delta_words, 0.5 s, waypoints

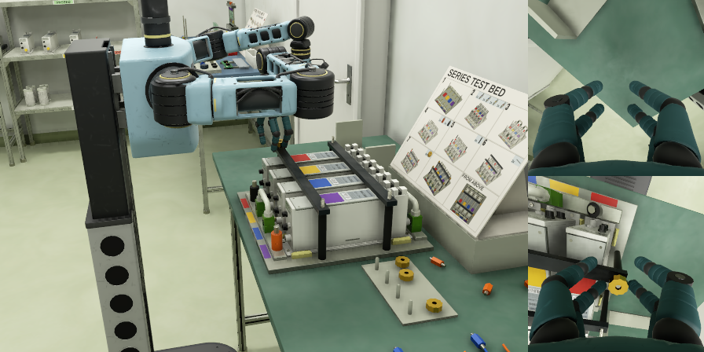R 12 486 1394, 0 100 0, -45 0 89, 47, tips 19 -32 131, 19 32 131, -19 25 131, -19 -22 130. L 100 448 1683, -2 100 2, -50 1 -86, 33, tips 19 25 131, 19 -25 131, -19 -25 132, -19 25 131. Base. Camera 645, -1 39 92, 100 3 0

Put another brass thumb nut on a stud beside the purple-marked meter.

R right 50 up 35 near 92 cw 23 close 2t500501500i500498500m500505500r500491501 L right 0 open 1t500500500i500500500m500499500r500500500 B500500500
